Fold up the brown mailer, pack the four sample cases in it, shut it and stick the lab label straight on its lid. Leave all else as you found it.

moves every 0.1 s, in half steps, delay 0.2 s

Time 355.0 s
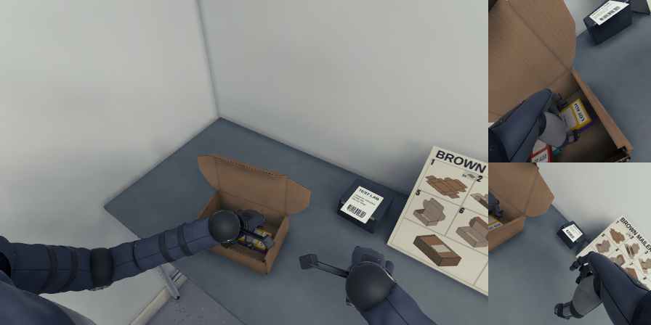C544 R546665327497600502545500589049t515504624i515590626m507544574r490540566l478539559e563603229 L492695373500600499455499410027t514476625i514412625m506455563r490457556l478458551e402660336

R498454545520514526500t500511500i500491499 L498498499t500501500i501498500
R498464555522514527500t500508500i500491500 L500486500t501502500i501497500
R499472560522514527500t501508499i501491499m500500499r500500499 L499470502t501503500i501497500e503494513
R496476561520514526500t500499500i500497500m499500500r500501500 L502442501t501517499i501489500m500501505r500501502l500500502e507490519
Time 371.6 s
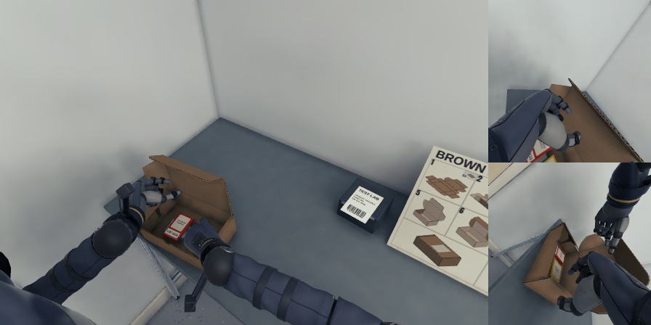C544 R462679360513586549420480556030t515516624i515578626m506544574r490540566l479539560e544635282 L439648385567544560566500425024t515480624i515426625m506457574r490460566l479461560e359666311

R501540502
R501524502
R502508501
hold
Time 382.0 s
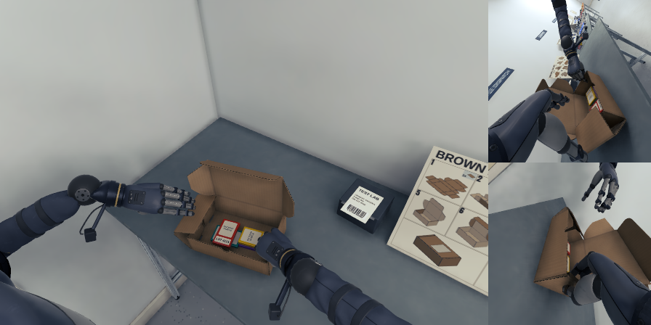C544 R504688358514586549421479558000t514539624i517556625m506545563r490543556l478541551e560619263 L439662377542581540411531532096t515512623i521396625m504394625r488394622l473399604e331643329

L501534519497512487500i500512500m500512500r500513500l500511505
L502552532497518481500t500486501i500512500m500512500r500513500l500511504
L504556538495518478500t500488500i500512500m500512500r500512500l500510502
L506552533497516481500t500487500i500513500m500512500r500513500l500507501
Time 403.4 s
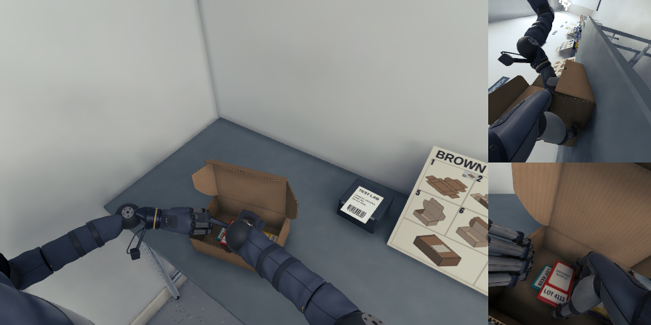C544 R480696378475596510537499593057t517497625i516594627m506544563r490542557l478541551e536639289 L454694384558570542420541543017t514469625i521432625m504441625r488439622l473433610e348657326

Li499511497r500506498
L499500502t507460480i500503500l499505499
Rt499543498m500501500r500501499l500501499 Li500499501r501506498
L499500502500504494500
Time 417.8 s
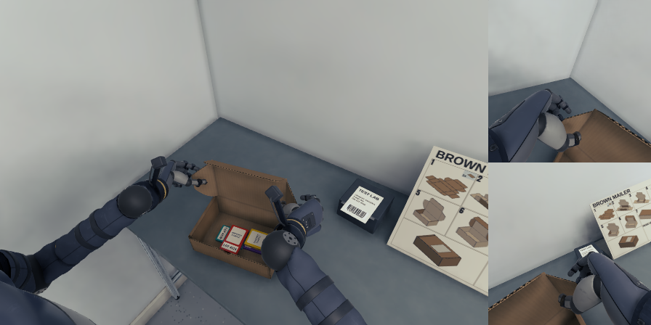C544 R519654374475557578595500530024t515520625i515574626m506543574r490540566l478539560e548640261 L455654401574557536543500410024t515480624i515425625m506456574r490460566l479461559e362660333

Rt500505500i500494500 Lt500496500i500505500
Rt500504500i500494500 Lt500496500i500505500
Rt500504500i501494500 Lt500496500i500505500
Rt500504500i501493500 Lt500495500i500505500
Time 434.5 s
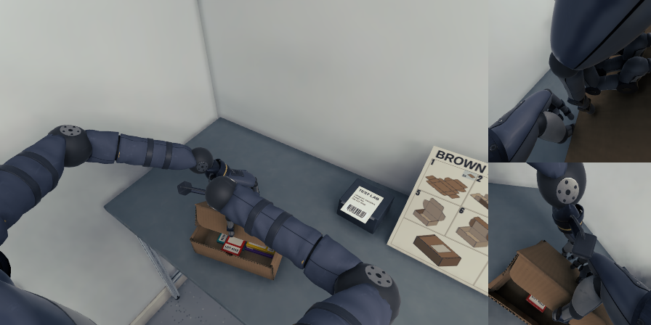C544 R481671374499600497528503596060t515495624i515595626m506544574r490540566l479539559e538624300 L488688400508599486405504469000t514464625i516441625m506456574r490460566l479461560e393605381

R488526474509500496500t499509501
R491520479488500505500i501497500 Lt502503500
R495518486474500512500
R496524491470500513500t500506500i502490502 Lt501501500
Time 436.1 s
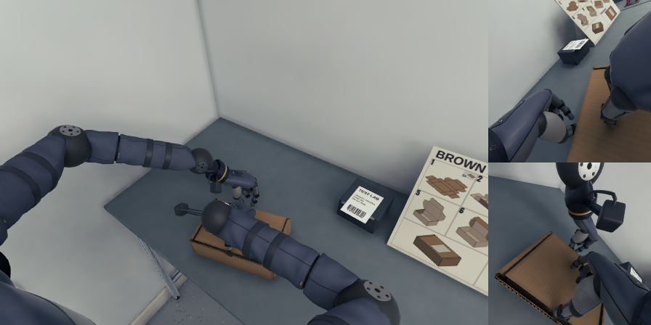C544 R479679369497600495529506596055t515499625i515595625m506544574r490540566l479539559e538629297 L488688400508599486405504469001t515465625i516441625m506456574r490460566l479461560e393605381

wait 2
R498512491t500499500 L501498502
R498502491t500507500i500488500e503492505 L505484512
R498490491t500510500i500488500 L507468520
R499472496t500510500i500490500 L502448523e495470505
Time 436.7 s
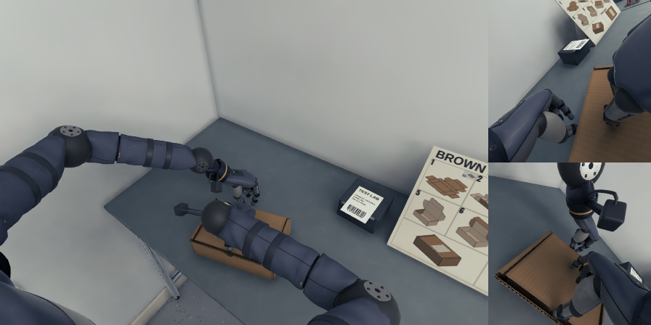C544 R479679368497600494529506596052t515500625i515590626m506544574r490540566l479539559e538628297 L488687401508599486405503469001t515465625i516441625m506456574r490460566l479461560e393605381

R500454500t500509500i500489500 L490434520e483456508
R498442499t500509500i500489500 L481426518
R502436499500500500500t500509500i500489500 L480428513
R521426499514504495500t500509500 L487452509
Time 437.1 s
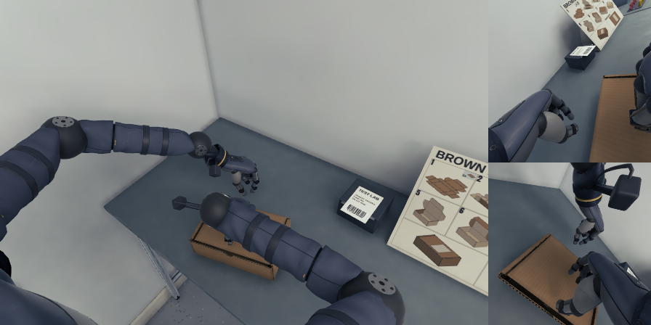C544 R479670367497600492529509595032t515513625i515575626m506544574r490540566l479539559e539624299 L487674405508599486405504469001t515465625i516441625m506456574r490460566l479461560e390597382

R546424500526510488500t500509500 L495484503
R573440499531512485500t501504499i501493498e545472464
R591464499533512486500t501515496i502483495m500500497r500501498l500501498e552480444
R601486502533512486500t500503499i500498499m499500500r500501500l501500500e552494429
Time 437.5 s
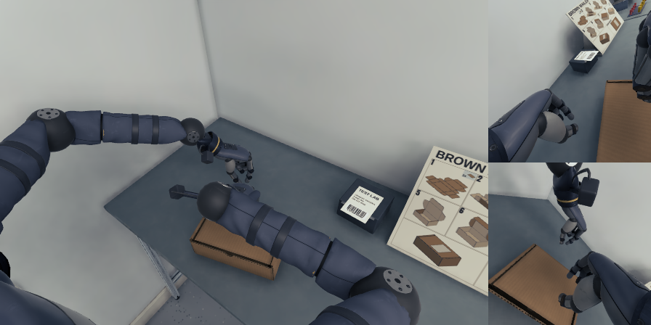C544 R488656368503600508534492594018t515523625i515567625m506544574r490540566l479539559e545618296 L485668407508599486405504469001t515465625i516441625m506456574r490460566l479461560e387594383

R603500502533510486500t501511498i501494499m500500499r500500498l500500499e545500423
R603510502533510486500t500496502i499510503m500500502r500500501l500500501e540504420
R603514501533512486500i499508502l500500501e532510419
R601520500534512488500e522512425
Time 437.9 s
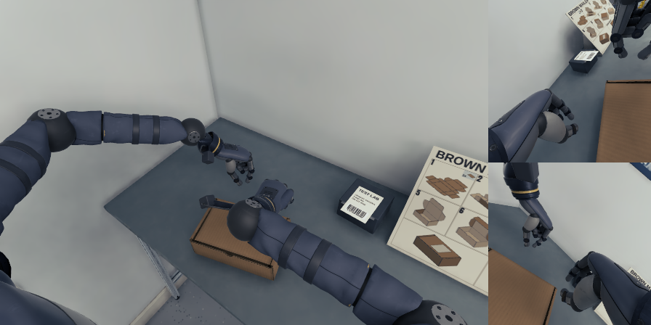C544 R510654370515594531539466586005t516532623i516560624m506544573r490540565l479539559e555617280 L485668407508599486405504469001t515465625i516441625m506456574r490460566l479461560e387594383

R601526502535512486500e516514432
R601534502533512486500
R596540503533512486500
R592548504535512486500
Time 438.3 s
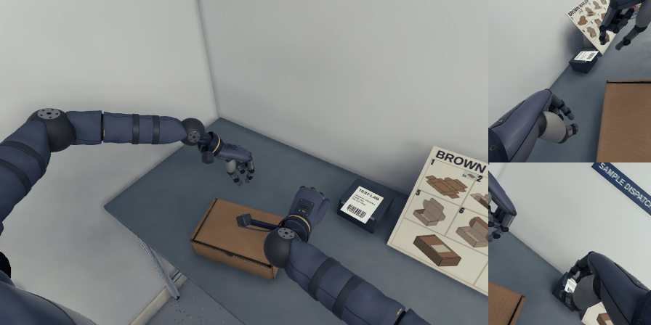C544 R532659371527582550542443571014t515526625i516568626m506544574r490541566l479539560e559620266 L485668407508599486405504469001t515465625i516441625m506456574r490460566l479461560e387594383

R586560504535512486500e485538479
R570576502533512484500e474548497
R548584500531510485500e463558513
R521558499521506491500
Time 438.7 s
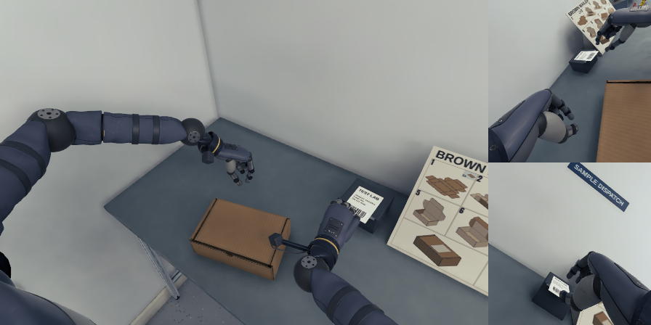C544 R551671372540565565540424551015t515526625i516568626m506544574r490541566l479539560e556629261 L485668407508599486405504469001t515465625i516441625m506456574r490460566l479461560e387594383

R504520499
hold
hold
hold
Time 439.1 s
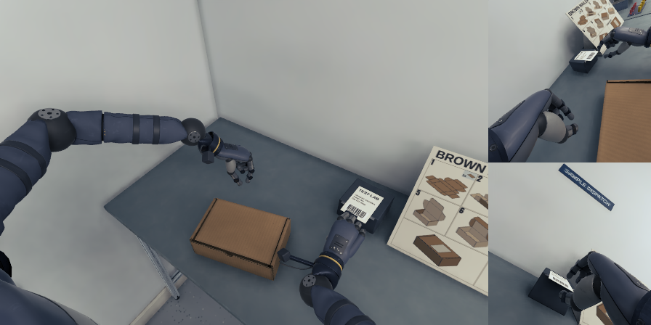C544 R554678372544557570538418543015t515526625i516568626m506544574r490541566l479539560e552634262 L485668407508599486405504469001t515465625i516441625m506456574r490460566l479461560e388594383

hold
R511502511
R521506522
R524508527
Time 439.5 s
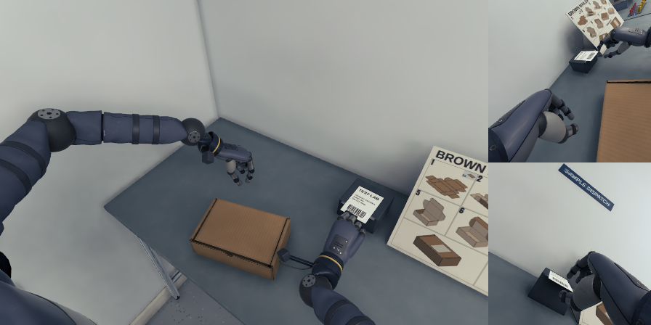C544 R555678373544557570538418543015t515526625i516568626m506544574r490541566l479539560e552634263 L485668407508599486405504469001t515465625i516441625m506456574r490460566l479461560e388594383

R522510527
R522508527
R521506524
R519504522
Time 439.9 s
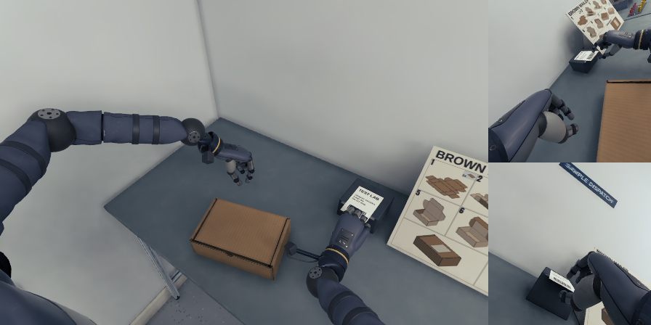C544 R560680379544557570538418543015t515526625i516568626m506544574r490541566l479539560e550635267 L485668407508599486405503469001t515465625i516441625m506456574r490460566l479461560e388594383

R516504519
R510502511
hold
hold
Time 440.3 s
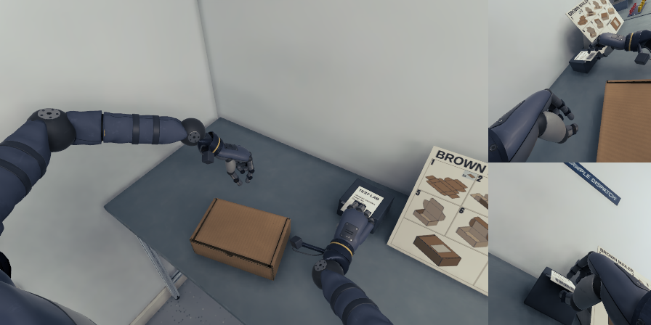C544 R563681382544557570538418543015t515526625i516568626m506544574r490541566l479539560e549635270 L485668407508599486405504469001t515465625i516441625m506456574r490460566l479461560e388594383

hold
Rt500506500i500495500
hold
Rt500506500i500494500
Rt499505500i500494500
Rt499505500i500494500
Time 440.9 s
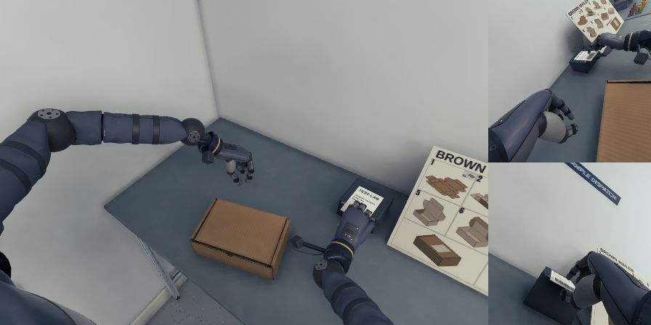C544 R563681382544557570538418543008t515531625i516563626m506544574r490541566l479539560e549635270 L485668407508599486405504469001t515465625i516441625m506456574r490460566l479461560e388594383

Rt500505500i501494500
Rt500505500i501494500
Rt500505500i501494500
Rt500505499i500495499
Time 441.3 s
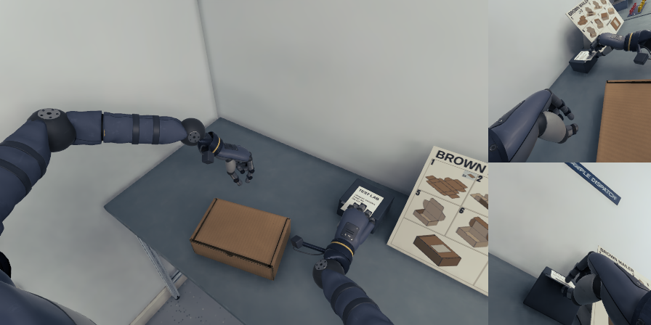C544 R563681382544557570538418543000t515537625i516556626m506544574r490541566l479539560e549635270 L485668407508599486405504469001t515465625i516441625m506456574r490460566l479461560e388594383

Rt500503498m500500499r500500499l500500499
Ri501496498m500500498r500500498l500500498
Rm500500497r500500497
Rl500500498
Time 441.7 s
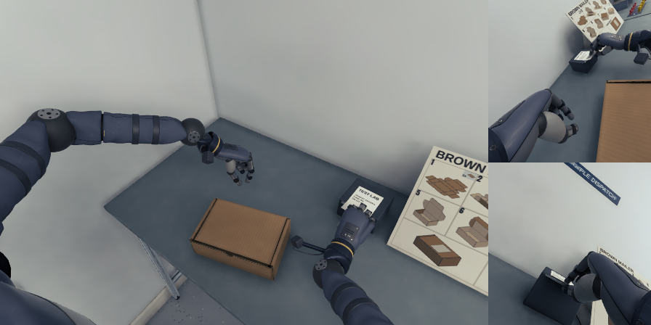C544 R563681382544557570538418543000t515539624i516554626m506544574r490541566l479539559e549635270 L485668407508599486405504469001t515465625i516441625m506456574r490460566l479461560e387594383

Rt500502500m500500498
hold
hold
hold
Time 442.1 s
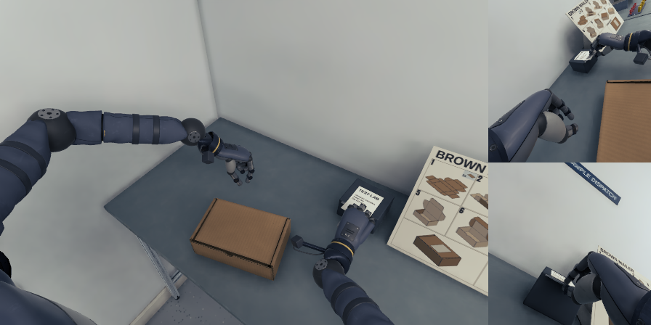C544 R563681382544557570538418543000t515539624i517554626m506544571r490540563l478539557e549635270 L485668407508599486405504469001t515465625i516441625m506456574r490460566l479461560e388594383

hold
R500496500
R500486500e508488500
R500476500
R500468500r500500499l501501500
R498462499t501502499
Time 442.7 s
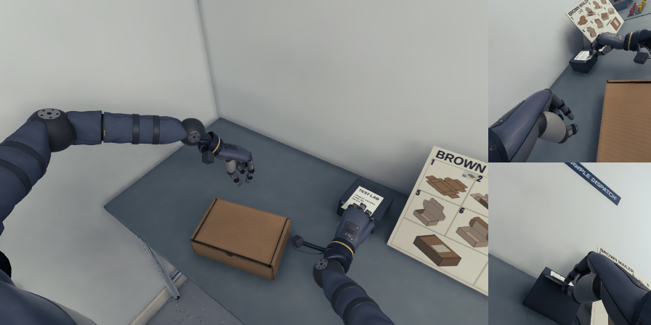C544 R563680382544557570538418543000t515539624i517553625m506544571r490540563l478539557e550634270 L485668407508599486405503469001t515465625i516441625m506456574r490460566l479461560e388594383

R497454497i500498500
R496448493
R492442490
R489434487e524468481
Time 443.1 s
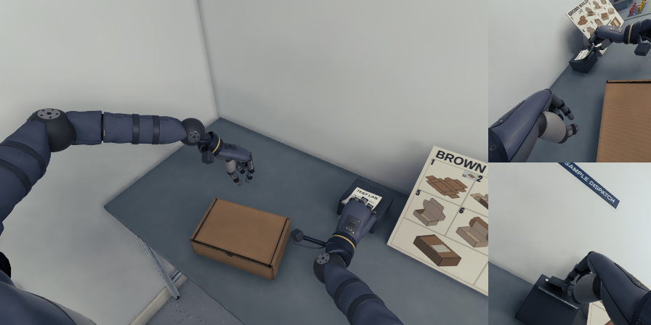C544 R563671382544557570538418543000t515539624i517552625m506544571r490540562l479540557e553630267 L485668407508599486405504469001t515465625i516441625m506456574r490460566l479461560e388594383

R486424484e524464479
R485440486e517472482
R492470492
hold
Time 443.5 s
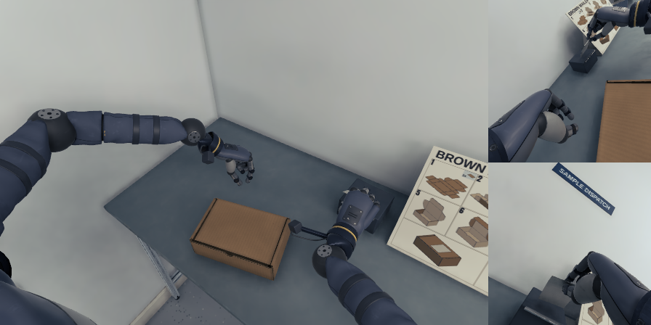C544 R560657379544557570538418543000t515539624i517552626m506544571r490540562l479540557e558624263 L485668407508599486405503469001t515465625i516441625m506456574r490460566l479461560e388594383

hold
hold
hold
hold
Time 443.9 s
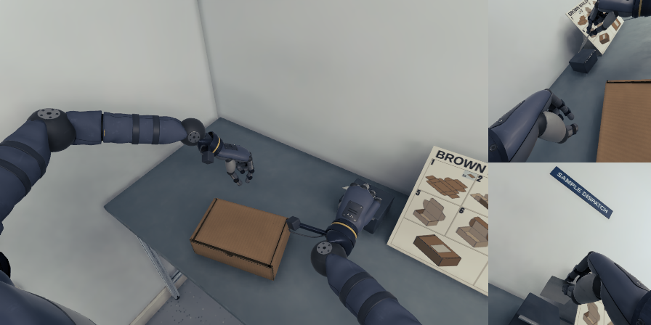C544 R560655378544557570538418543000t515539624i517552626m506544571r490540562l479540557e558624262 L485668407508599486405503469001t515465625i516441625m506456574r490460566l479461560e388594383

hold
R499500502
hold
hold
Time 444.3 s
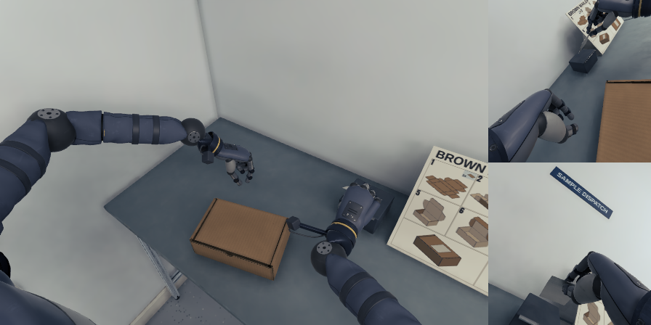C544 R560655378544557570538418543000t515539624i517552626m506544571r490540562l479540557e558624263 L485668407508599486405504469001t515465625i516441625m506456574r490460566l479461560e388594383

hold
R472478482502494499500 L472490482510494503500t500499499
R441460466505488497500 L442482462515488504500t500493498i500505499m500500499r500500499l500500499
R414466458507488496500 L428468452512488501500t500497499i500502499m499500500r500499500e437418496
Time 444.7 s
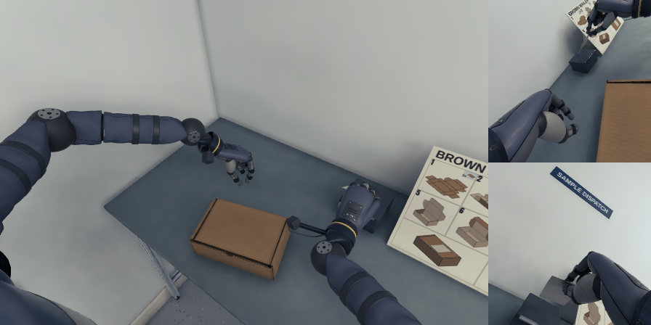C544 R558654378543556571537418543000t515539624i517552626m506544571r490540562l479540557e558623261 L484668406507599489406503467001t515464624i516441625m506456574r490460566l479461560e386591383

R399488461507488496500 L434462453507488498500t501490497i502509497m500500498r500499498l500500498e436444491
R392502471507486498500 L459474475503492497500t502484494i503515494m500500497r500500497l501500497
R391508481507486498500e484528514 L485492494t502482493i503517493r500500497
R391512490507486496500e476534527 Lt501485493i502514493m500500497r500500497l501499497
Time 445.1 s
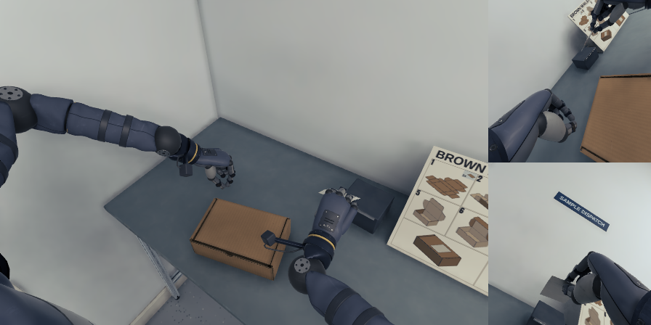C544 R537649370537552577531415542000t515539624i517552626m506544571r490540562l479540557e557626258 L471661397509600497408507460000t516458623i517447624m506456572r490459564l479461558e373579382

R390510492507486496500e471538532 Lt499506502i498495502m500500503r500500502l500500502
R388508493505486495500e466542534 Lr500500502l500500504
R387506497505486495500e461542537 L499498498m500500502
R388508501505486495500e456542542 Lm500500501r500500502
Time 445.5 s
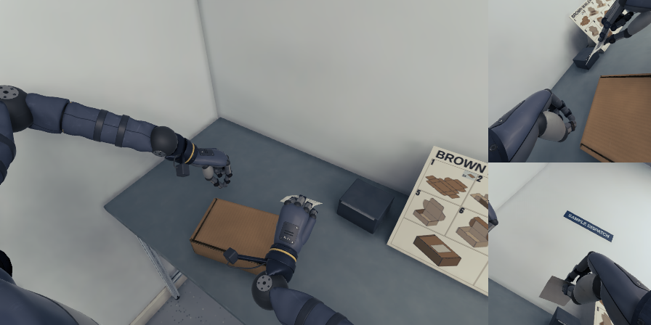C544 R514651368531547583524412541000t515539624i517552626m506544571r490540562l479540557e552634264 L471661398509600496408507460000t515460624i516444625m506457573r490460564l479461558e373579382

R391512506507488498500e451542545
R394522509507488498500e445542543
R402528511505486495500e447538538
R436522506503490497500e465524524
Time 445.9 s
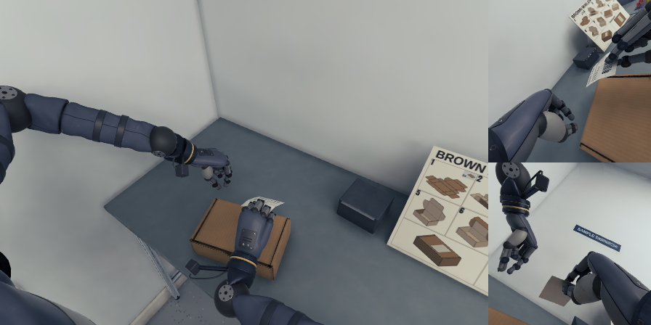C544 R490653369524542588518409538000t515539624i517552626m506544571r490540562l479540557e541643274 L471661398509600496408507460000t515463624i516443626m506457574r490460566l479461560e373579382

R477508502
hold
R502500499
hold
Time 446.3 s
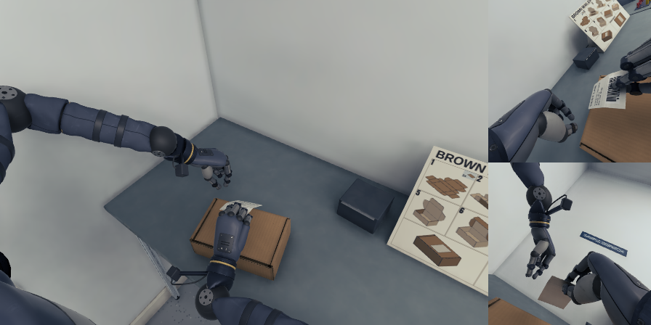C544 R482656370521540589515409538000t515539624i517552625m506544571r490540562l479540557e537646277 L471661397509600496408507460000t515463624i516443626m506457574r490460566l479461560e373579382

hold
L498500499
L499500498
L499500498
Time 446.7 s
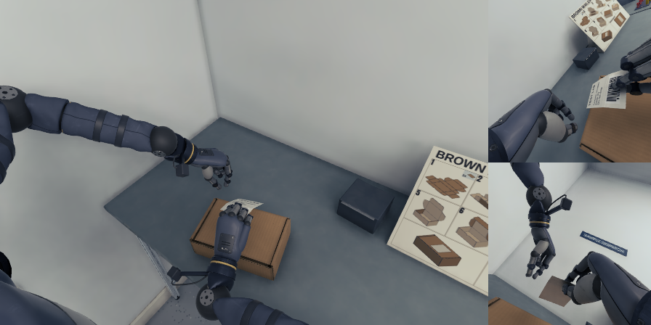C544 R482656370521540589515409538000t515539624i517552625m506544571r490540562l479540557e537646277 L471661397509600496408507460000t515463624i516443626m506457574r490460566l479461560e373579382

hold
hold
R498516499503500505500 L508510494
R499532498504500509500 L515518490
R499538496505502512500 L518524486
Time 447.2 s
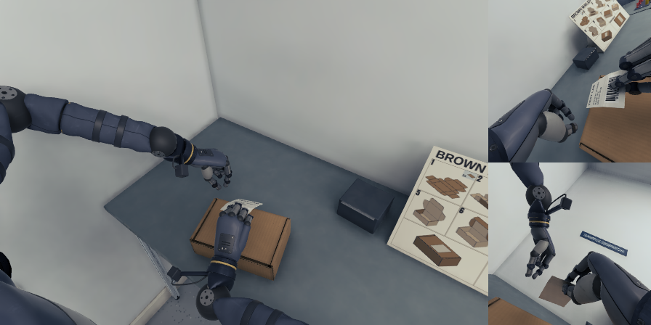C544 R482656370521540589516409538000t515539624i517552625m506544571r490540562l479540557e536646276 L471661397509600496408507460000t515463624i516443626m506457574r490460566l479461560e373580382

R499534496505502512500 L518522486
R499522496 L511514490
hold
R500500500 L500500500
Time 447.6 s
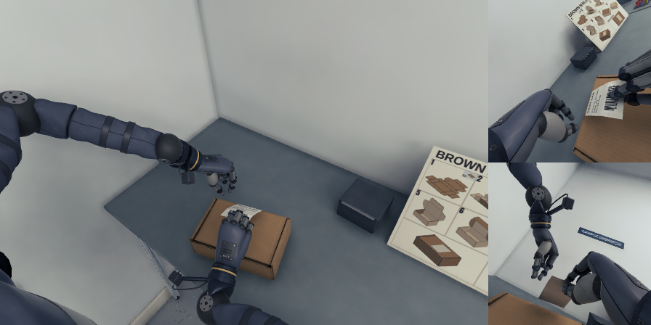C544 R481664369518539590523409534000t515539624i517552625m506544571r490540562l479540557e533650275 L474666394509600496408506460000t515463624i516443626m506457574r490460566l479461560e376583383

hold
hold
hold
R499506498499500502500 L510506492
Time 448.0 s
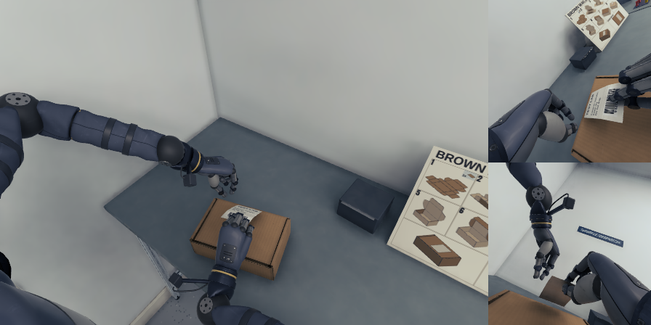C544 R481664369518539590523409534000t515539624i517552625m506544571r490540562l479540557e533650275 L474666394509600496408507460000t515463624i516443626m506457574r490460566l479461560e376583383

R497512495 L519512484
R498516493 L524516481
R498518493e498500499 L523516483
R496520491491500504500 L524516481
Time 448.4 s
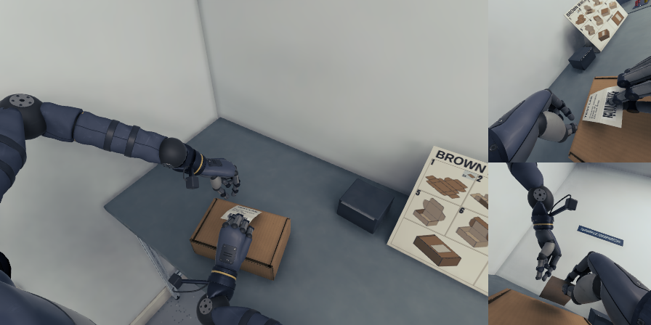C544 R481666369518539590524409534000t515539624i517552625m506544571r490540562l479540557e532651274 L477668392509600496408507460000t515463624i516443626m506457574r490460566l479461560e379586383

R495524488481500507500 L524514481
R495526488479500509500 L524516481
R498524493481500507500 L521516483
R499514496488500505500 L516522486
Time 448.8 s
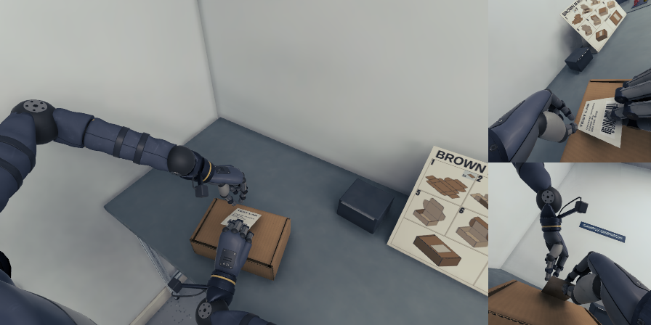C544 R480671367516547587527413542000t515539624i517552626m506544571r490540562l479540557e532651273 L482671389509600496408507460000t515463624i516443626m506457574r490460566l479461560e384590383

L513526491e519518499
R500500500 L506526493
L503522495
L503520497
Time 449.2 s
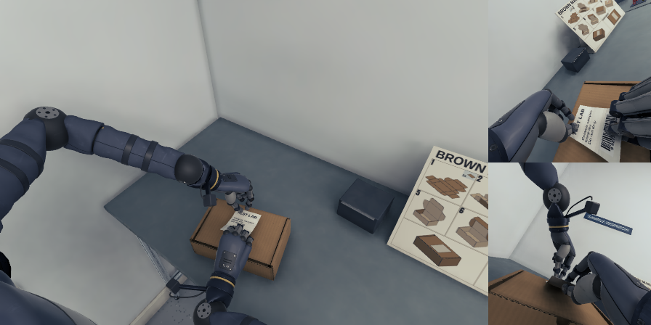C544 R480674366515553583530417548000t515539624i517552626m506544571r490540562l479540557e533651272 L485676386509600496408506460000t515463624i516443626m506457574r490460566l479461560e387594383

R500500500 L500516500
L498512499
R500502500498500501500 L498510499t500501500
R501504502491498504500 L498498499
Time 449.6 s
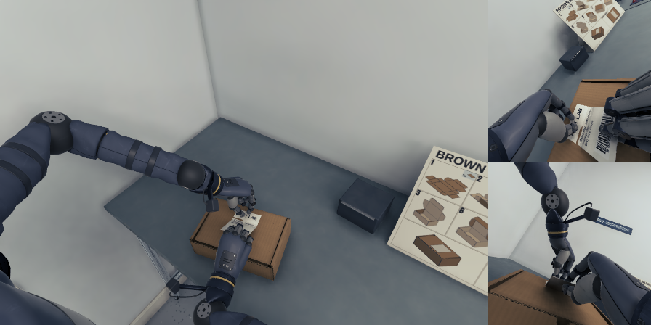C544 R480674366515553583530417548000t515539624i517552626m506544571r490540562l479540557e532651272 L486679385509599496408507460000t515462624i516443626m506457574r490460566l479461560e388596383

R503506503484500506500 L493488494
R503506503480500507500 L484486483
R499506502479500509500e508490508 L476494473
R499506502479500509500 L479508478
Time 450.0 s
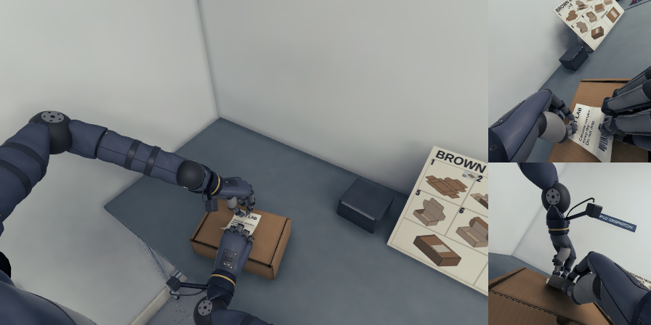C544 R480675366513560579532422554000t516539624i517552626m506544571r490540562l479540557e533651272 L485677384509600496408507460000t515463624i516443626m506457574r490460566l479461560e385596383

R501506504481500507500 L490518489
R501504502488500505500 L498524499
L500524500
L498526499t500499500
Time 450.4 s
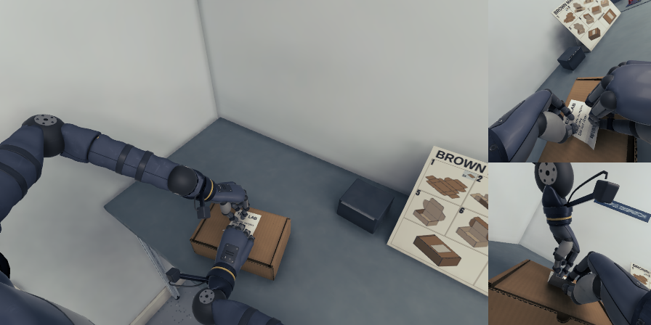C544 R480677366509571569536433564000t515539624i517552626m506544571r490540562l479540557e535649273 L482679381509599496408507460000t515464624i516443626m506457574r490460566l479461560e383598382

L498526499
hold
Lt501500501
Rt501502500
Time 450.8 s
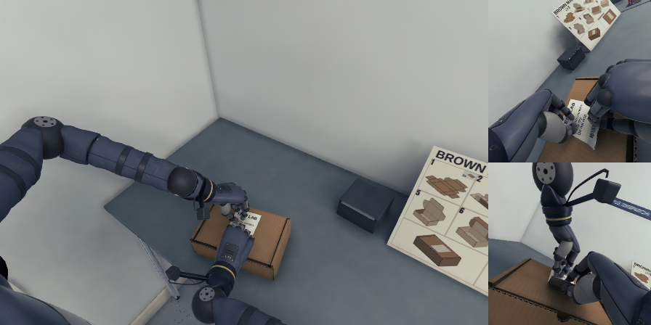C544 R480677366509572569537433565000t515539624i517552626m506544571r490540562l479540557e535649273 L481679381510599496408507460000t514463624i516443626m506457574r490460566l479461560e383598382

Rt500501500i500499500 L499530502
R503500505t500499500i500501500 L499536502
R503500505t500498500i500502500 L500542500
R503498503t501497500i500504500 L500544500t501501501
